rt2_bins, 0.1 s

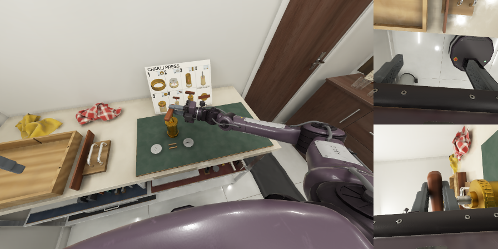R 590 -35 193, 44 90 0, 0 0 -100, 21. L 341 472 292, 0 0 -100, 0 -100 0, 110. Base. Head -12 51. Camera 130 -14 633, 61 -13 -78, -21 -98 0

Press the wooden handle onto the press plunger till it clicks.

0 128 128 128 128 128 128 255 128 128 128 128 128 128 0 128 128 128 128 128
